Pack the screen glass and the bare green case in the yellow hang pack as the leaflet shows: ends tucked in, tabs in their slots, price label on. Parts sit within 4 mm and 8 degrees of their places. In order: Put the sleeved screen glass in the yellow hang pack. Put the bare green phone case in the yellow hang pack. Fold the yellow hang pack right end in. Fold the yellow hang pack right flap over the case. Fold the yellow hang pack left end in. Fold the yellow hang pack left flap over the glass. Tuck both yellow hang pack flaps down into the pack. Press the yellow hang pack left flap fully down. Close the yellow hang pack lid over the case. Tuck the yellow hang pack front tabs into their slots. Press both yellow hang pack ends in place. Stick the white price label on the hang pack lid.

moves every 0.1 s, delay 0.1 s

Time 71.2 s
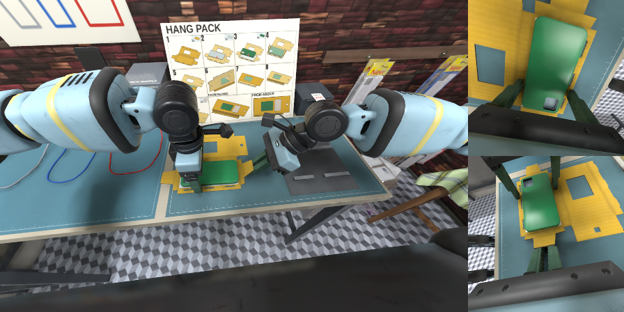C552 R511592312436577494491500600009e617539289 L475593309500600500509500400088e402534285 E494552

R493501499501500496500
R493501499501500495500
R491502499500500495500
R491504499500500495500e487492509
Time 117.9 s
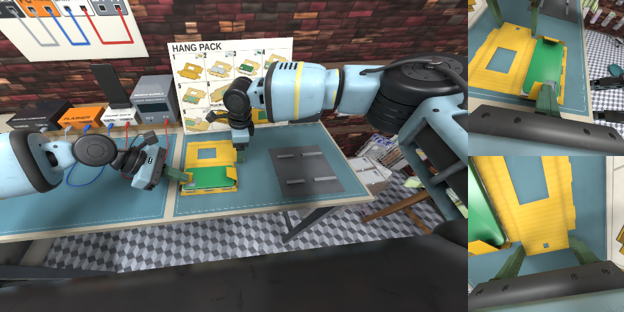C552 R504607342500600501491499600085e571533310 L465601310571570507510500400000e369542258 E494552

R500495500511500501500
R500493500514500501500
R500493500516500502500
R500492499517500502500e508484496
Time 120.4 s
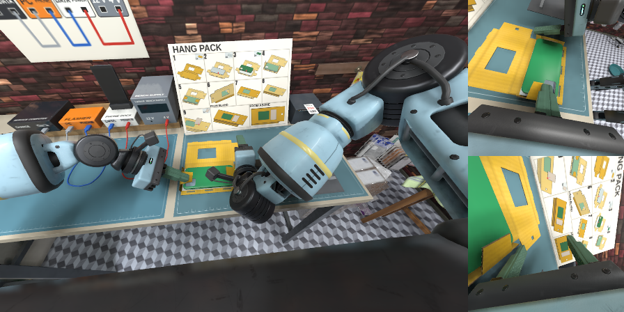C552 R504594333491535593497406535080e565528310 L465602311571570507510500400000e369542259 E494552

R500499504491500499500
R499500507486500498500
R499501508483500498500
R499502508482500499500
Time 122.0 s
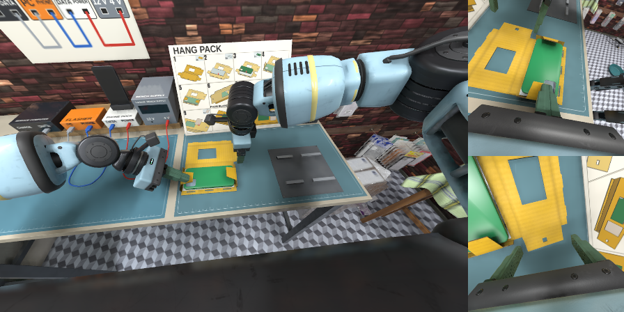C552 R504603342498598521491479597096e575525308 L465603311571570507510500400000e369543259 E494552

R499509500486500499500
R500507501490500499500
R501505501493500499500
R500502500496500500500
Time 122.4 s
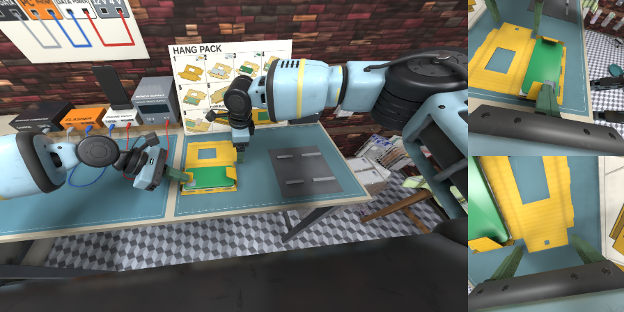C552 R503606342499600502491498600096e572531310 L465603311571570507510500400000e369543259 E494552

hold
hold
R500501501
R500501501500500499495
R501504502
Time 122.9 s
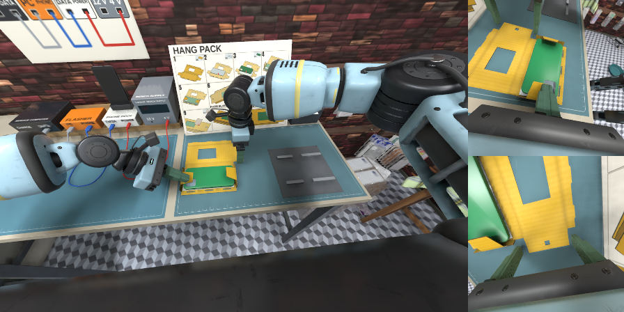C552 R503606342499600500491500600096e571532310 L465603311571570507510500400000e369543259 E494552

R501506503
R501507503
R500505501
R500504500
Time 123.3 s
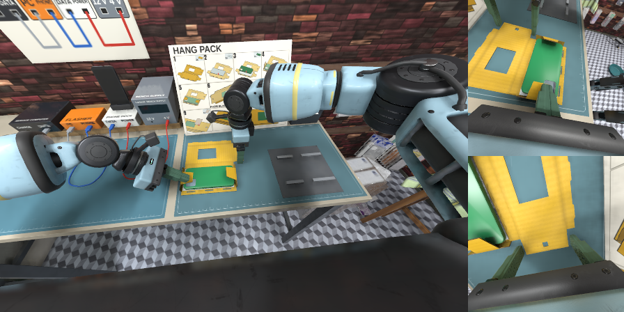C552 R504608343500600500491500600091e571533310 L465603311571570507510500400000e369543259 E494552

R500503500e499498500
hold
hold
R500503500500500500496
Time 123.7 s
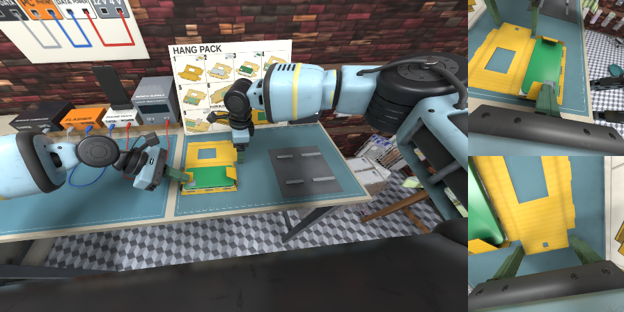C552 R504608343500600500491500600091e570533310 L465603311571570507510500400000e369543259 E494552

hold
R500503500500500500496
hold
R500503501500500500496
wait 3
R500502501502500500500
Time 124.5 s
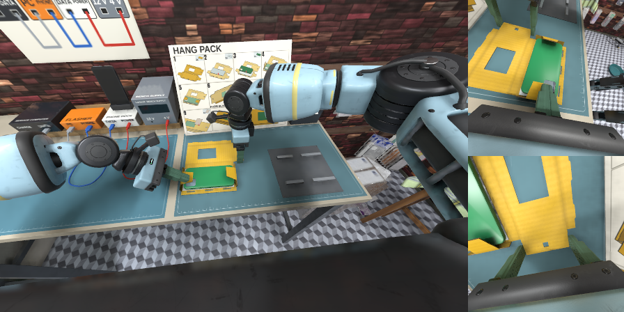C552 R504608343500600500491500600085e570533310 L465603311571570507510500400000e369543259 E494552

R500501501504500501500 L499503500
R500500501507500501500 L499502500
R500499501510500501500 L499501500
R500498500512500501500
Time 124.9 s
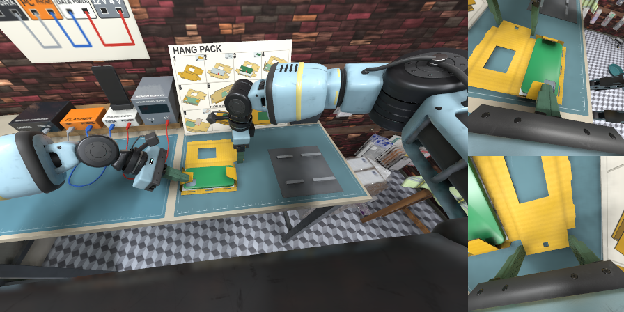C552 R504607343499600507491493599085e572532310 L465603311571570507510500400000e369543259 E494552

R500498500513500501500
R500497500515500501500e505487498
R500497500516500501500
R500496499516500501500
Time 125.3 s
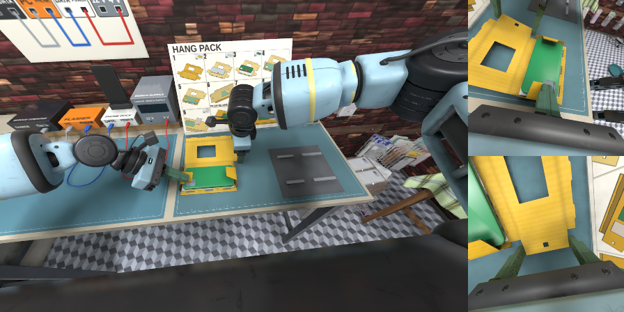C552 R504603342497596526492473596085e575524308 L465601310571570507510500400000e369541258 E494552

R500496499515500501500
R500497499515500501500
R501497499515499501500
R501497499516499501500
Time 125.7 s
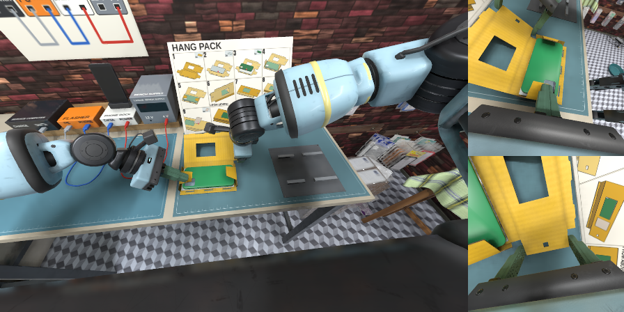C552 R504600340496588547493453588085e576520307 L465601310571570507510500400000e369542258 E494552

R501497499516499501500e497497500
R501497499516499501500
R500498499515499501500
R500498497515500501500
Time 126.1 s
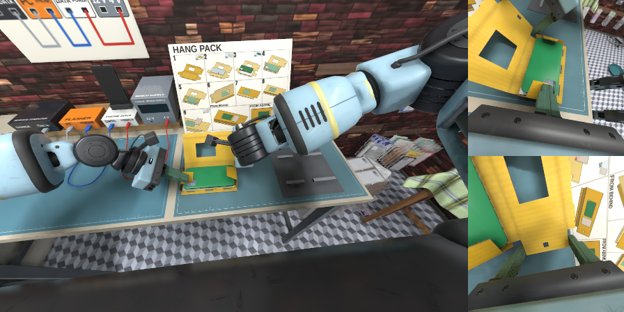C552 R504599340494575566493434575085e575520307 L465602311571570507510500400000e369542259 E494552

R500498497516500501500
R500499496516500501500e487506503
R500498496515500501500
R500498496514500501500
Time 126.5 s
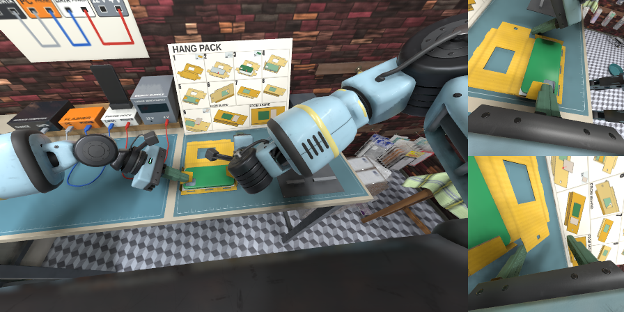C552 R504597337493558581495418557081e571522308 L465602310571570507510500400000e369542259 E494552

R500498496514500501500
R500498496512500501500
R500499497511500501500
R500499497508500501500 L500501500
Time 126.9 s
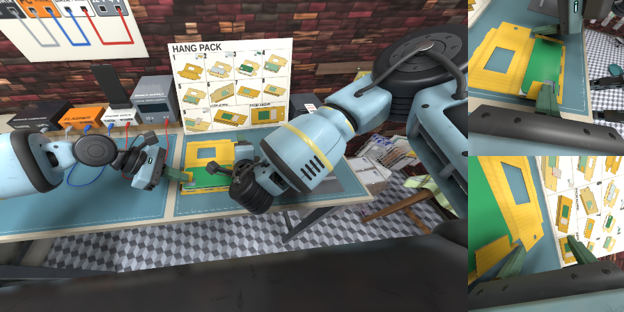C552 R504595335492541591496409541081e566526309 L465602310571570507510500400000e369542258 E494552

R500500498505500501500
R500500499
R500500500501500500500
hold
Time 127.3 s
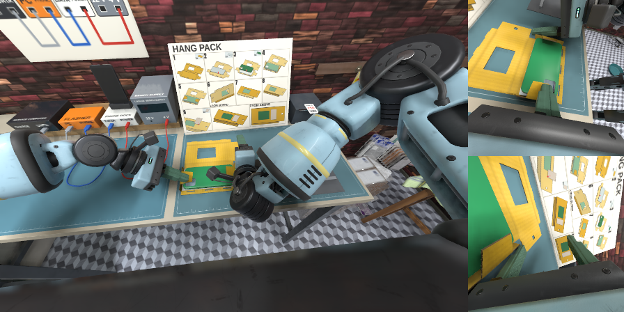C552 R505595335491534594497406534081e564528309 L465602310571570507510500400000e369542258 E494552

hold
hold
R500500502495500500515e504492499 L498496500500500501540
R500499504491499499500 L497489500500499501540
R500501505486499498500 L498482504500499504540
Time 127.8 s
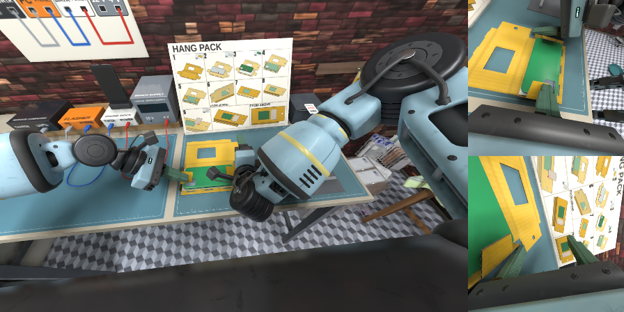C552 R505594335491536593497407536086e564527309 L464601310571570507510500400000e369541258 E494552

R500505505482499498500 L500481509499500508540
R501505505480499498500 L502486514499500511540e514477518
R501505506480500498500 L503492519499500513540
R500506507481500498500 L503496523499500513531
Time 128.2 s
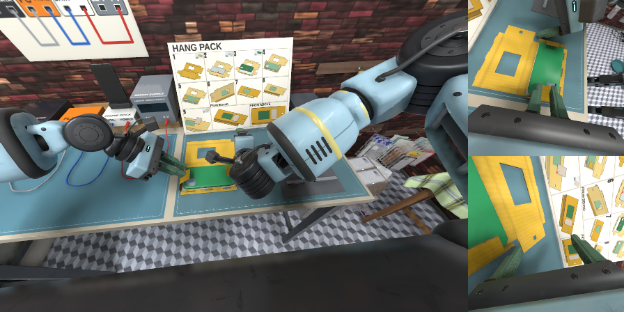C552 R504595338492557582494418557096e572521308 L464594314563577507511500401023e372534262 E494552

R499505506482500498500 L504498526498500513500
R499504506482500499500e506493497 L504498527498500513500
R499504505481500499500 L505500526499500513500e531485525
R499504503481500499500e502498499 L505502526499500513500
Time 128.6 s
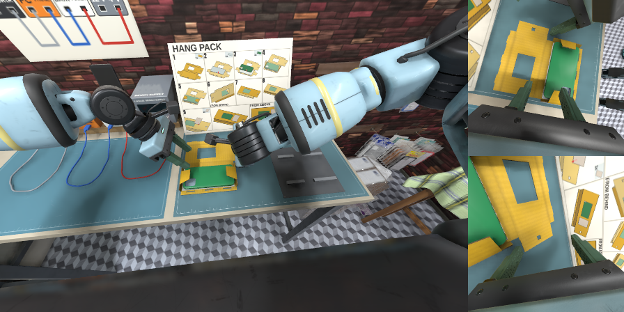C552 R504597340494578563492437577096e575517306 L466592324547588504510499401054e383528273 E494552

R498504503482499499500 L505502527499500513500e534488523
R500510501481499498500 L504508524498500514500
R499503504482500498500 L505499526500500513500
R500511500481500498500 L504507523499500514500
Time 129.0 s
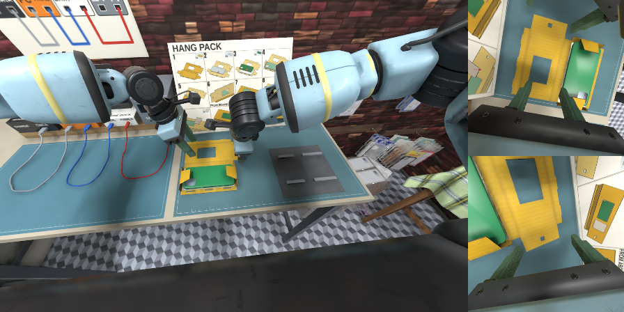C552 R504599342495592539490461592096e576518306 L468593336528596503510500401054e397523283 E494552

R499509502482500498500 L503507523499500513500
R500508502483500498500 L503508520499500512500
R500508501486500499500 L502509517500500510500
R500506501490500499500 L501508512500500508500
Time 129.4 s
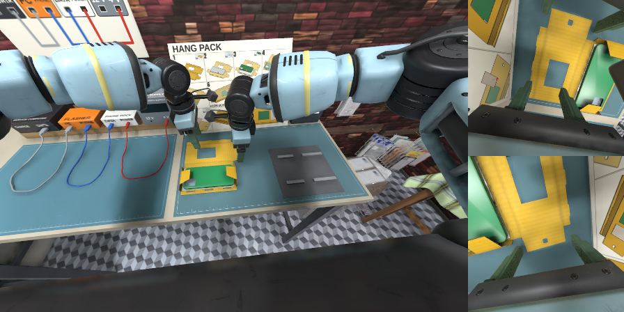C552 R504603343499599512490488599096e572525308 L469597346509600500510499401054e413524290 E494552

R499504500493500499500 L500507508500500506500
R499502500496500500500 L500503504500500503500
hold
hold
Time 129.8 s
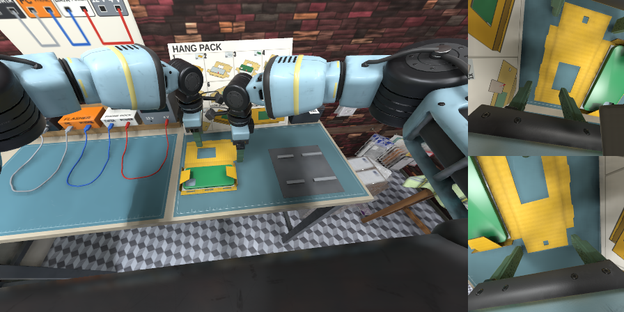C552 R503605343499600500489500599096e570529309 L469599350501600500510500401054e420526293 E494552

hold
R501503501500500500495
R501506501
R501506501
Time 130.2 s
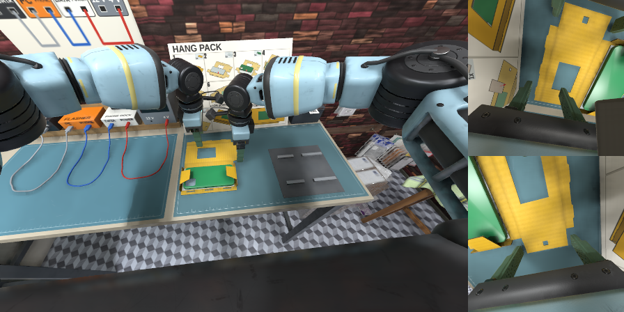C552 R504606343499600500489500599091e570529309 L469599350501600500510500401054e420526293 E494552

R500504501
R500503500
hold
hold
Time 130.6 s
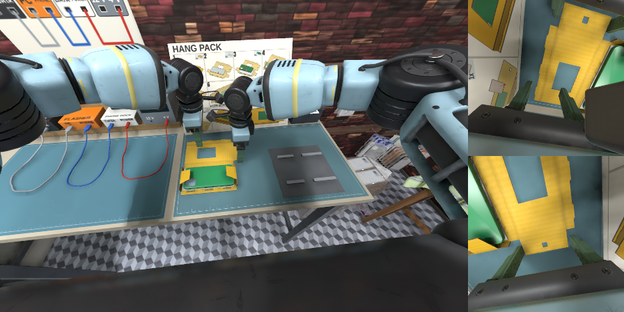C552 R504607343499600500490500599091e570530310 L469599350501600500510500401054e420526293 E494552

R500502500500500499496
hold
hold
R500502500500500500496
hold
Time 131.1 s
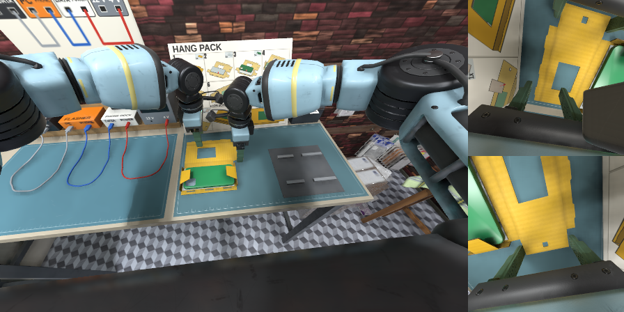C552 R504607343500600500490500599087e569530310 L469599350501600500510500401054e420526293 E494552

R500502500500500500496
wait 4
R500500500
R500498500501500500500
R500496500502500500500
R500495500503500501500 L500500500
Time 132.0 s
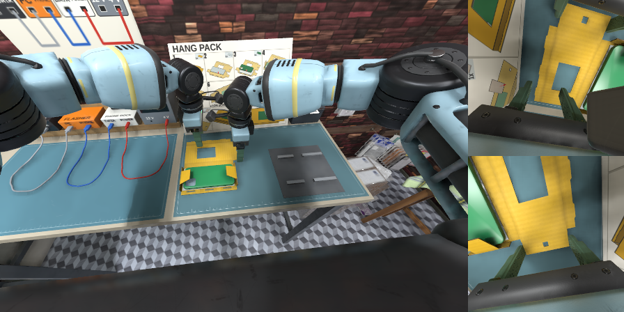C552 R504607343500600501490499599085e570530309 L469599350501600500510500401054e420526293 E494552

R500494499504500501500
R501493499504500501500
R500494500504500500500e503490498
R499495500503500500500 Le502497500
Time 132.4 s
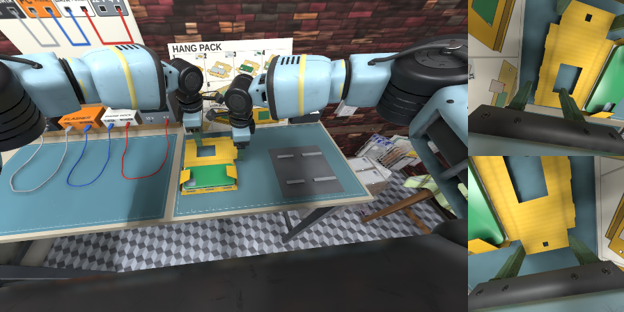C552 R504604343499600507490493599085e572527309 L469599350501600500510500401054e420526293 E494552

R499496499503500500500
R500497500502500501500
R501501499
hold
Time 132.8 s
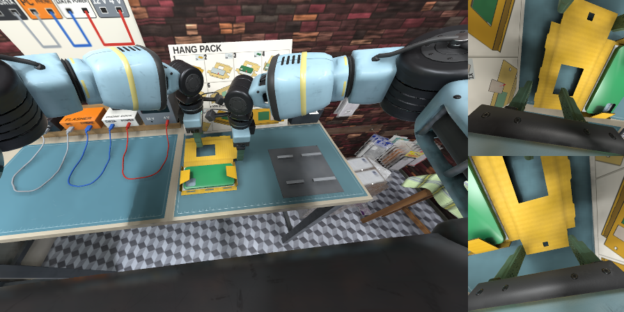C552 R504604343498599511490489599085e572525309 L469600350501600500510500401054e421526293 E494552

hold
hold
L500504500500500500488
L500509500500499500500
L499514499
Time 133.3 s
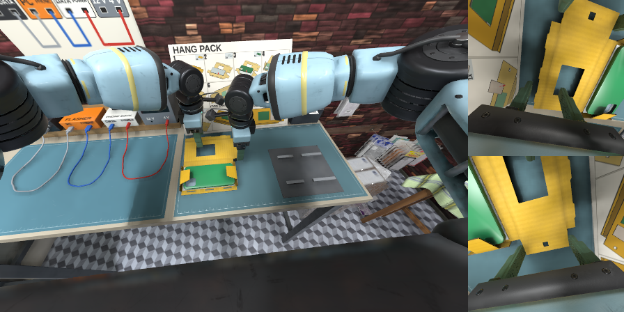C552 R504603343498599511490489599085e572525309 L469601350501600500510500401045e421526293 E494552

L499515499
L499513499
L500508500
L500504499
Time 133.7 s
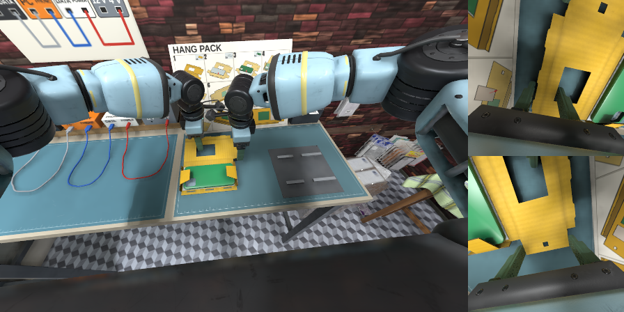C552 R504604343498599511490489599085e572525309 L469607350501600500511500401042e421529294 E494552

hold
L500500500
hold
L500500500500500500497
hold
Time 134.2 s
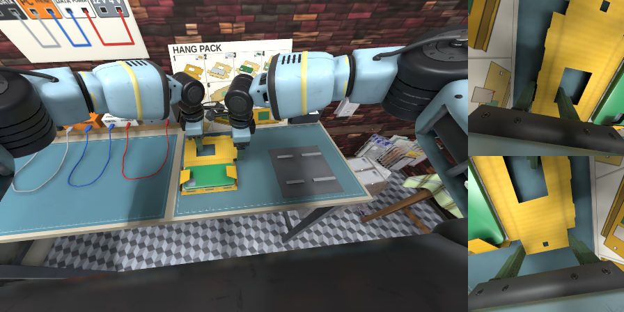C552 R504604343498599511490489599085e572525309 L469607349501600500511500401042e420530294 E494552

L500500500500500500497
hold
L500500500500500500497
hold
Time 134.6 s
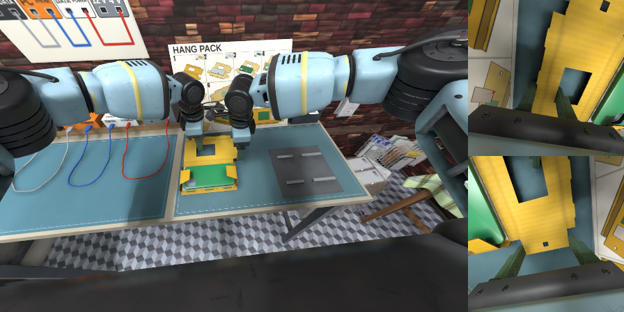C552 R504604343498599511490489599085e572525309 L469607349501600500511500401036e420530294 E494552

L500500500500500500497
hold
hold
R500500500500500500523
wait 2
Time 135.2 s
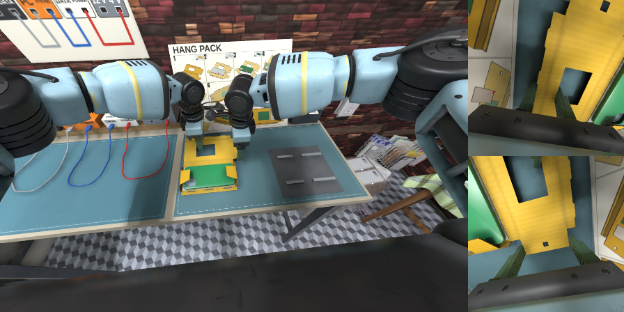C552 R504604343498599511490489599092e572525309 L469607350501600500511500401033e420530294 E494552

hold
R500495500
R500485499
R498480492499500500500
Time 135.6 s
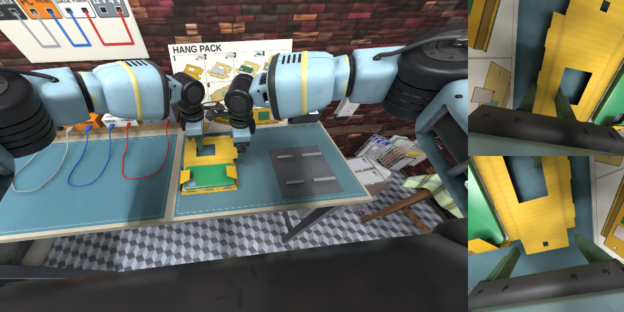C552 R504603343498599511490489599108e572525309 L469607349501600500511500401033e420530294 E494552

R497483481496500501500
R495489470493500502500
R494494461492500502500
R492497456494500502500e504495498
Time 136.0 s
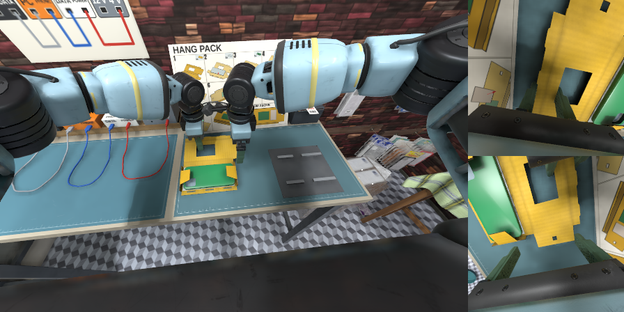C552 R503596338497600507490493599108e574522308 L469607350501600500511500401033e421530294 E494552

R491500457497500502500 Le501498500
R491501459499500503500
R489499460499500504500
R489502460498500503500
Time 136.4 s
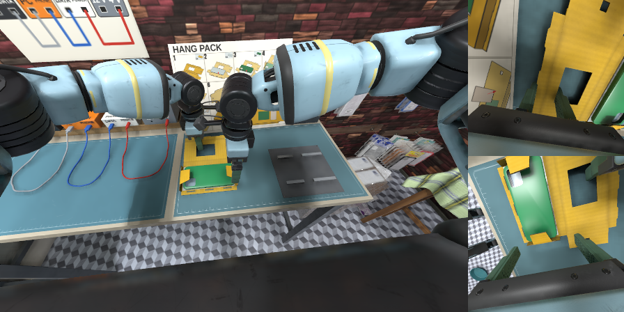C552 R499595317493600500490499599108e576519307 L469607350501600500511500401033e421529294 E494552

R487501460499500503500
R488503463500500504500e492496500
R491506470500500504500
R494509481
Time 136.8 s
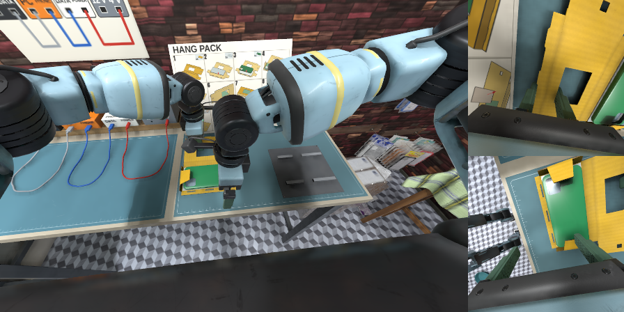C552 R494596300488599499490499599108e573518307 L469608350501600500511500401033e421529294 E494552

R497513492499499501500
R499511499
hold
hold
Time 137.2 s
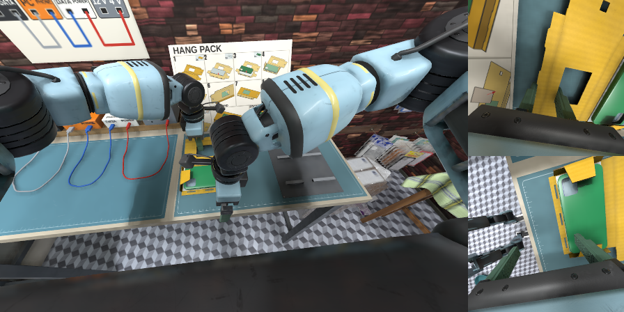C552 R492601295486599499489500599108e571521308 L469608350501600500511500401033e421530294 E494552

R500500500
hold
R500502501
R500505502 L500500500501500500500
R499507501 L500499500503500501500
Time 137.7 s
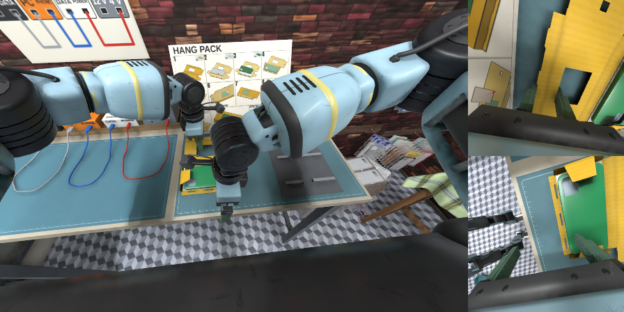C552 R492601295486599499489500599108e571521308 L469608350501600500511500401033e421530294 E494552

R499507500 L500499500505500501500
R500506500 L500499501507500501500
R500505501 L499499501508500501500
R500504501 L500498500507500500500
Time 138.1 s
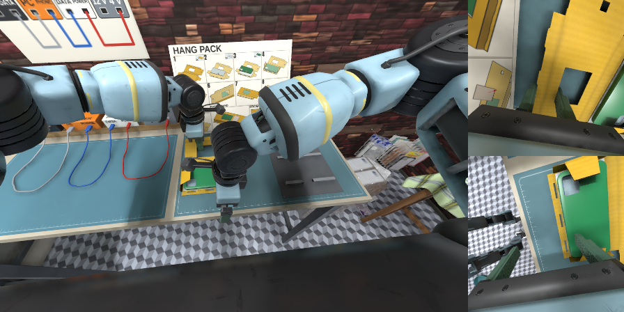C552 R492604295486599499489500599108e571523308 L469608350499600507511507401033e419528293 E494552

R500505500 L500498500505500500500
R500505500 L500499500504500500500
R500505499
L500500500
